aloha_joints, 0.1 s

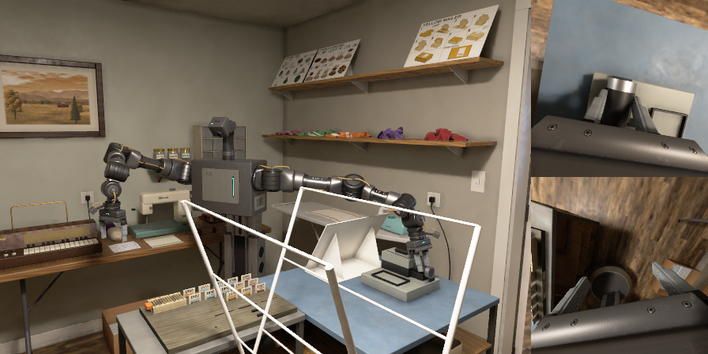R joints 112 27 -118 88 -73 20 150, 580 -255 1027, 0 0 -100, 0 -100 0, 110. L joints 93 106 -127 32 -49 29 -89, 24 952 899, 16 27 -95, 86 -51 0, 43. Torso joints 755. Base. Camera 1711 1011 1502, -89 -43 -14, -43 90 0
[1.622, 1.846, -2.211, 0.557, -0.853, 0.510, -1.553, 0.39, 1.961, 0.469, -2.059, 1.543, -1.277, 0.356, 2.612, 1.00, 0.755, 0.000, 0.000, 0.000]

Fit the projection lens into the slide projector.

[1.637, 1.851, -2.226, 0.567, -0.843, 0.501, -1.546, 0.30, 1.961, 0.470, -2.059, 1.544, -1.276, 0.355, 2.612, 1.00, 0.755, 0.000, 0.000, 0.000]
